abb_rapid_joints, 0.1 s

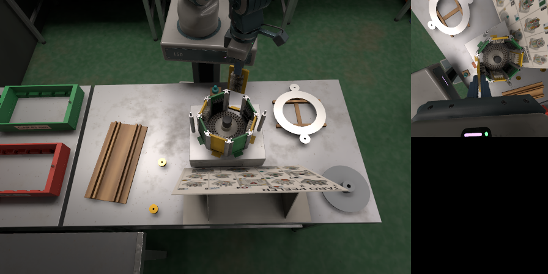R joints 40 5 71 132 -7 46 -38, 348 154 305, 0 -1 -100, 96 -28 1, 5. Torso joints 596. Base. Camera 826 125 848, -43 -7 -90, -11 99 -3
MoveAbsJ [39.9,4.9,70.6,132.4,-7.0,46.2,-38.0], vmax, fine, tool0;
g_MoveTo 4.8;
Set_torso [596.0];
Set_base [0.0,0.0,0.0];

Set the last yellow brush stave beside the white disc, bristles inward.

MoveAbsJ [38.2,8.1,70.5,133.3,-11.0,44.2,-34.2], vmax, fine, tool0;
g_MoveTo 0.0;
